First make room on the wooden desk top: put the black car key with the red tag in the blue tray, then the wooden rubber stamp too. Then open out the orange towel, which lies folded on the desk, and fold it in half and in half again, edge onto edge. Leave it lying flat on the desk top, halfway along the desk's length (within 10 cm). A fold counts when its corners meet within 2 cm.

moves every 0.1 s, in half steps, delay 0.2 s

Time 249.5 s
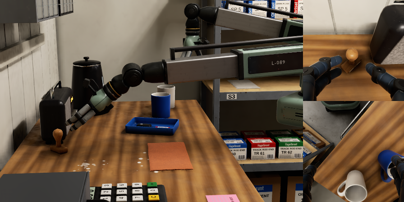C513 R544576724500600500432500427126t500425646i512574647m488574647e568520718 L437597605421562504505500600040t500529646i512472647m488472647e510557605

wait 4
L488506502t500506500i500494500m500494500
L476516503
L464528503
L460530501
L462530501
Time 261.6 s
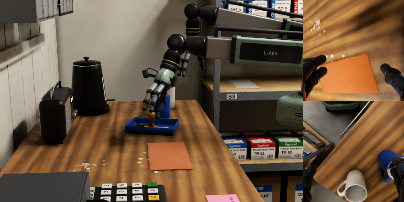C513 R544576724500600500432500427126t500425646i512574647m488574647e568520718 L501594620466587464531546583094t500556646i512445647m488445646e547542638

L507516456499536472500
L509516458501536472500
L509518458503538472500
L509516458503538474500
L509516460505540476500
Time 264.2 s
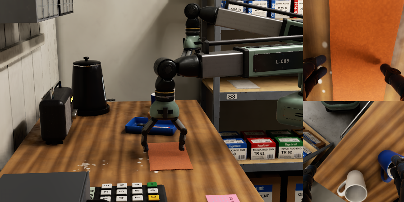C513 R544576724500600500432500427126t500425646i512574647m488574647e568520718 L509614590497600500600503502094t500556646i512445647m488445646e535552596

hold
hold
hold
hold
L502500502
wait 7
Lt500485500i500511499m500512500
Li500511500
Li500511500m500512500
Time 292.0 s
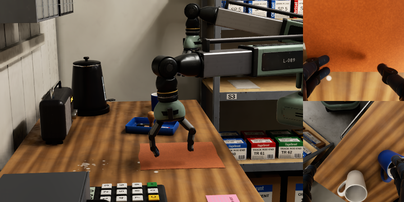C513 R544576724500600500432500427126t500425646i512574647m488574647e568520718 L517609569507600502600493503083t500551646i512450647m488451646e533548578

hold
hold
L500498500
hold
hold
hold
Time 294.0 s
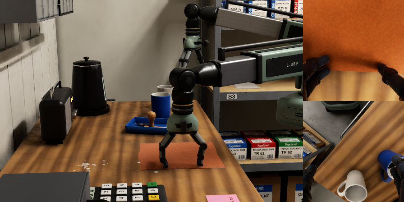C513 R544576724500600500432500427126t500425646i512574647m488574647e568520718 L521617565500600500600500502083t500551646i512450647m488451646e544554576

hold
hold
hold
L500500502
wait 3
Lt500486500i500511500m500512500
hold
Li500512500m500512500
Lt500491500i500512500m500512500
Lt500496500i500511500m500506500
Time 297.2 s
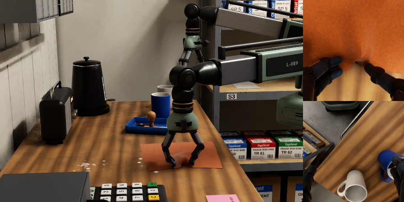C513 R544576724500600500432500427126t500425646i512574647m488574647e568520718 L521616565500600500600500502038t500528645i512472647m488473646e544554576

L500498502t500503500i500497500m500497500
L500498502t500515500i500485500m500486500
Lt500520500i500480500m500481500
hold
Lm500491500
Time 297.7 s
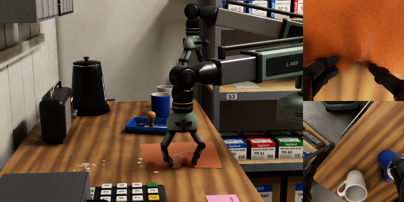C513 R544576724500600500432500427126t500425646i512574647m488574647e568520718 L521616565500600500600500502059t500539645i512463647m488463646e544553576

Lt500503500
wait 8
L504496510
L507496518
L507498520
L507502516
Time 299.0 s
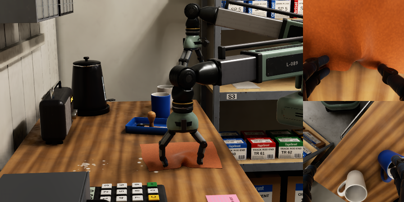C513 R544576724500600500432500427126t500425646i512574647m488574647e568520718 L521616565500600500600500502084t500551645i512450647m488450647e544553576

L504504510
hold
hold
hold
hold
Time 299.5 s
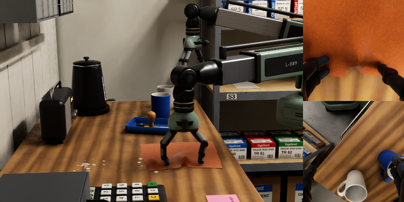C513 R544576724500600500432500427126t500425646i512574647m488574647e568520718 L522617568500600500600500502084t500551645i512450647m488450647e546554578

hold
L502500500
L500502500
hold
L500502502
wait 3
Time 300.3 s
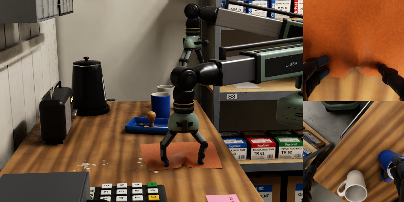C513 R544576724500600500432500427126t500425646i512574647m488574647e568520718 L522617568500600500600500502083t500551645i512450647m488450647e545554578

hold
hold
L502502502
hold
hold
L500500500
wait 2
Lt500486500i500512500m500512500
hold
Li500512500m500512500
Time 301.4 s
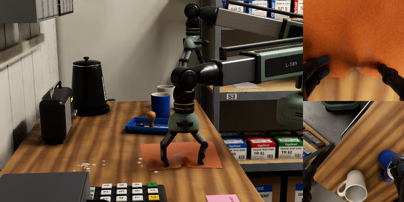C513 R544576724500600500432500427126t500425646i512574647m488574647e568520718 L522617568499600500600501502084t500551645i512450646m488450646e546555578

L502500502t500492500i500512500m500512500
Lt500489500i500512500m500512500
Lt500489500i500512500m500512500
Lt500493500i500507500m500507500
Li500503500m500503500
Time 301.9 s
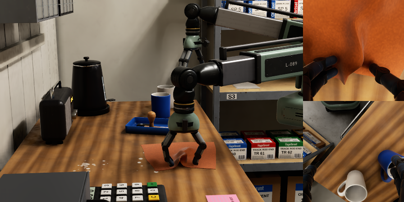C513 R544576724500600500432500427126t500425646i512574647m488574647e568520718 L522617568499600500600501502050t500534645i512466646m488467646e546554578

Lt500493498i500506499m500505499
Lm500505499
Lm500505499
Lt500496500i500504500m500504500
Lt500497500i500504500
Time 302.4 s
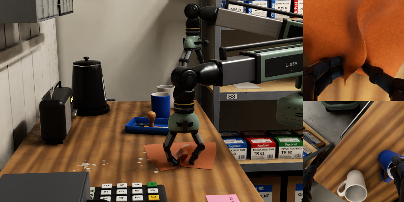C513 R544576724500600500432500427126t500425646i512574647m488574647e568520718 L522617568499600500600501502030t500523644i512475646m488476646e546555578

Lm500503500
Lt500498500i500503500
Lt500500501i500501500
Lm500500501
Lt500501501i500500501
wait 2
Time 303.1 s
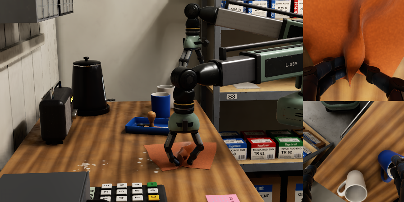C513 R544576724500600500432500427126t500425646i512574647m488574647e568520718 L522617568500600500600500502022t500519645i512480646m488481646e546555578

hold
L500496502
L500494502
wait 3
Lt500499500i500501500m500501500
Lt500496499i500504499m500503499
Lt500493497i500506498m500506498
Lt500492497i500506498m500506498
hold
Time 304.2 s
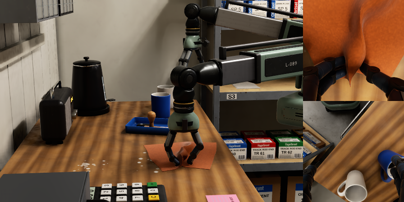C513 R544576724500600500432500427126t500425646i512574647m488574647e568520718 L522617568500600500600500502020t500518645i512481646m488481646e545554578

Lt500497500i500503500m500503500
Lt500498500
Li500503500m500502500
Lt500497500m500503500
Li500503500
hold
Lt500497499i500504499m500503499
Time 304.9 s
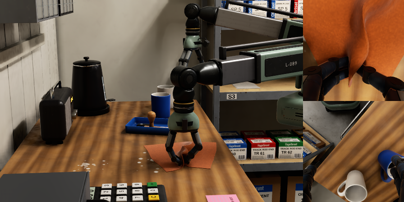C513 R544576724500600500432500427126t500425646i512574647m488574647e568520718 L522617568500600500600500502005t500510643i512487645m488489645e545554578

Lt500497499m500503499
Lt500497499i500504499m500503499
hold
Lt500497499
hold
Lm500503499
hold
L502494502496500500500
L502486502490500500500
L500476506480500501500
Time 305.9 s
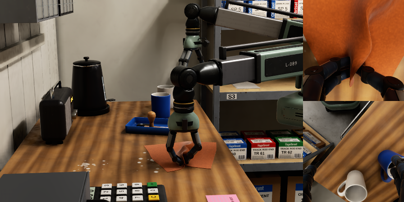C513 R544576724500600500432500427126t500425646i512574647m488574647e568520718 L522617568500600500600500502001t500508643i512489645m488491645e545554578

L500466508468500499500i500504499
L500458510460500499500
L502452510454500499500t500497499
L502450510454500499500
L500450512452500500500
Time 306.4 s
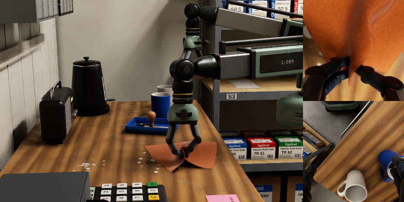C513 R544576724500600500432500427126t500425646i512574647m488574647e568520718 L522611569500598481600500502001t500508643i512490645m488491645e546551587

L500452512452500500500
L500454514452500498500t500496499
L501454516452500498500
L501456518452500498500m500503500
L501456520452500500500
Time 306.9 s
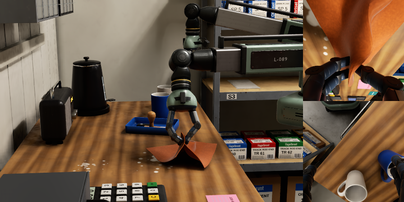C513 R544576724500600500432500427126t500425646i512574647m488574647e568520718 L522601570501586449600500502000t500508643i512490646m488491645e547548604

L501458520452500500500m500504499
L501458520452498500500i500505499
L499460522452498500500t500495499
L499460522452498500500t500495498
L499460522452500500500i500505498m500504499
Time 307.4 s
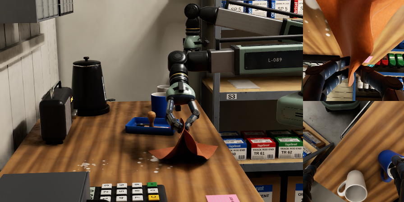C513 R544576724500600500432500427126t500425646i512574647m488574647e568520718 L522592573502563423600500502000t500508644i512490646m488491645e547551619

L501458522452500500500t500495498m500505499
L501454524452500500500
L501446526456500499500
L501434526462500499500t500494498
L501426526472498499500i500506498
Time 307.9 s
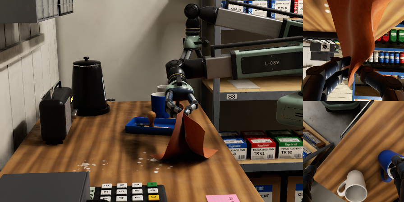C513 R544576724500600500432500427126t500425646i512574647m488574647e568520718 L522582578502533406600500502000t500508644i512490646m488492646e546559631

L501420524482498499500m500505498
L504420512
L512424492
L523440465
L530462439500498500500
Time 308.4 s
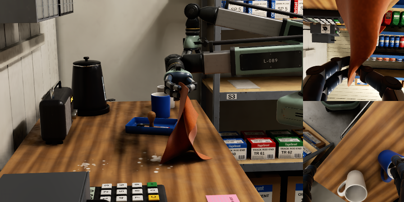C513 R544576724500600500432500427126t500425646i512574647m488574647e568520718 L522567582503518402600500503000t500508644i512490646m488492646e545555637

L536480423
L539488415
L539490413
L539492413
L535492419
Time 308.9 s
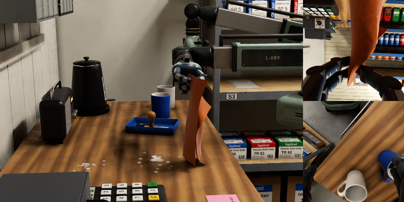C513 R544576724500600500432500427126t500425646i512574647m488574647e568520718 L529560568504518402600499504000t500508644i512490646m488492646e551549628

L532494431
L523494453
L513496476
hold
hold
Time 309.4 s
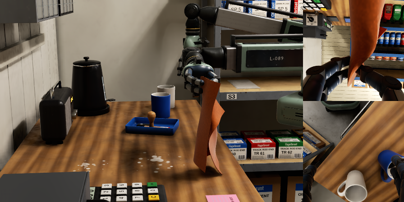C513 R544576724500600500432500427126t500425646i512574647m488574647e568520718 L535559553504518402600500504000t500508644i512490646m488492646e558548615

hold
hold
hold
hold
hold
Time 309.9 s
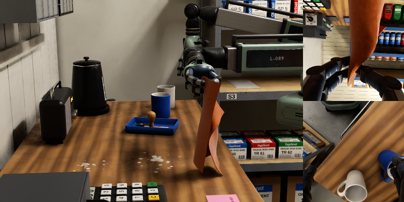C513 R544576724500600500432500427126t500425646i512574647m488574647e568520718 L535559552504518402600500504000t500508644i512490646m488492646e558548614

hold
hold
hold
hold
hold
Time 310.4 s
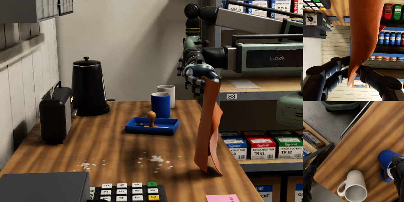C513 R544576724500600500432500427126t500425646i512574647m488574647e568520718 L535559552504518402600500504000t500508644i512490646m488492646e558548614

hold
L488508500500502494500
L474518499502504486500
L456534499503506476500
L444542498505506470500
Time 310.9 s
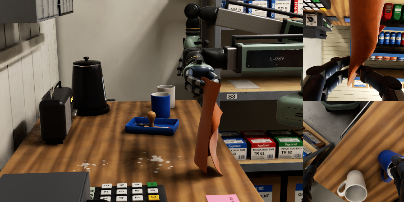C513 R544576724500600500432500427126t500425646i512574647m488574647e568520718 L535560552504517402600498503000t500508644i512490646m488492646e558548614

L436548498505506466500
L434552498507508464500
L434554500507508464500
L436556500507508466500
L438556500507508470500
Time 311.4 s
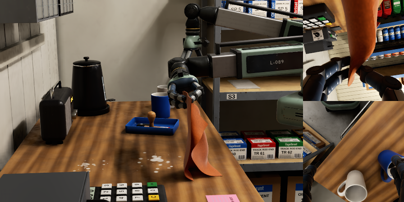C513 R544576724500600500432500427126t500425646i512574647m488574647e568520718 L522570552504520402597475498000t500508644i512490646m488492646e546555613

L440556500507508472500
L440556498509508472500
L440558498509508472500
L440558498511508470500
L440558500511510470500
